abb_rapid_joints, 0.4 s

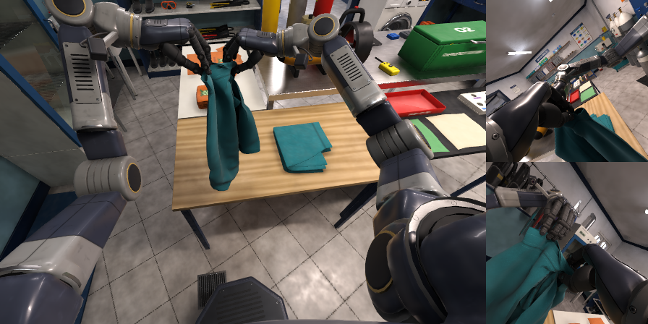R joints 37 75 -55 63 120 -63 -57, 620 -111 1318, 24 60 -76, 28 71 64, 0, tips 20 42 123, 24 59 127, 4 55 125, -13 50 122, -28 51 109. L joints -3 73 0 58 72 -101 -50, 550 -39 1362, 1 -53 -85, 1 85 -53, 0, tips 15 -40 126, 22 -52 126, 3 -50 126, -13 -48 122, -28 -49 109. Torso joints 748. Base. Camera 93 -32 1602, 59 -12 -80, -22 -98 -1
T_ROB_R: MoveAbsJ [36.8,75.1,-55.2,62.8,119.5,-62.9,-56.5], vmax, fine, tool0;
T_ROB_R: g_MoveTo 0.2;
T_ROB_R: Set_thumb [19.8,42.0,123.1];
T_ROB_R: Set_index [24.0,59.1,126.6];
T_ROB_R: Set_middle [3.9,55.4,124.9];
T_ROB_R: Set_ring [-12.5,50.2,122.0];
T_ROB_R: Set_little [-27.7,51.3,109.1];
T_ROB_L: MoveAbsJ [-3.2,72.7,-0.4,58.3,72.3,-100.8,-50.3], vmax, fine, tool0;
T_ROB_L: g_MoveTo 0.0;
T_ROB_L: Set_thumb [14.5,-39.9,125.5];
T_ROB_L: Set_index [21.5,-51.9,126.1];
T_ROB_L: Set_middle [3.0,-49.7,125.6];
T_ROB_L: Set_ring [-12.5,-48.0,122.4];
T_ROB_L: Set_little [-27.6,-48.7,109.4];
Set_torso [748.3];
Set_base [0.0,0.0,0.0];

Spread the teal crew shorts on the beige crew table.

T_ROB_R: MoveAbsJ [36.9,74.9,-55.2,62.9,119.6,-63.0,-56.6], vmax, fine, tool0;
T_ROB_R: g_MoveTo 3.8;
T_ROB_R: Set_thumb [14.6,33.9,124.1];
T_ROB_R: Set_index [21.4,60.3,125.6];
T_ROB_R: Set_middle [4.1,60.4,124.9];
T_ROB_R: Set_ring [-12.5,60.7,121.9];
T_ROB_R: Set_little [-27.7,61.9,109.1];
T_ROB_L: MoveAbsJ [-3.2,72.6,-0.4,58.5,72.3,-100.8,-50.2], vmax, fine, tool0;
T_ROB_L: Set_thumb [18.9,-75.3,108.2];
T_ROB_L: Set_index [19.0,-31.7,116.6];
T_ROB_L: Set_middle [4.7,-41.2,121.3];
T_ROB_L: Set_ring [-12.2,-47.2,121.7];
T_ROB_L: Set_little [-27.1,-49.4,109.3];
Set_base [0.1,0.0,0.0];
